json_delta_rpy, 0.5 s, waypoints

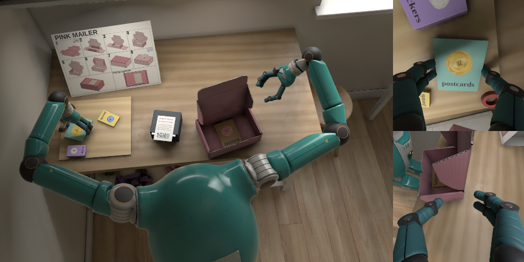R 415 -394 972, 0 70 -72, 100 1 0, 58, tips 0 -38 145, 12 37 147, -12 37 147. L 555 398 825, -1 -1 -100, 55 84 -1, 86, tips 0 53 145, 12 -50 146, -12 -50 146. Base. Camera -302 57 2286, 43 -9 -90, -27 -96 -3

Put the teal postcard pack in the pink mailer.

{"right": {"position": {"x": 0.5, "y": -0.6, "z": -0.8}, "rotation": {"roll": -0.2, "pitch": 0.2, "yaw": 0.2}, "thumb": {"thumb_x": 0.0, "thumb_y": 0.3, "thumb_z": 0.0}, "index": {"index_x": 0.0, "index_y": -0.2, "index_z": -0.2}, "middle": {"middle_x": 0.0, "middle_y": 0.6, "middle_z": 0.6}}, "left": {"position": {"x": -20.5, "y": -35.8, "z": 60.0}, "rotation": {"roll": -0.2, "pitch": 0.0, "yaw": 0.3}, "grip": 0.56, "thumb": {"thumb_x": 0.0, "thumb_y": -9.0, "thumb_z": 0.8}, "index": {"index_x": 0.0, "index_y": 6.2, "index_z": 0.2}, "middle": {"middle_x": 0.0, "middle_y": 6.2, "middle_z": 0.2}}, "base": {"forward": -0.1, "left": -0.4, "turn_left": 0.0}}
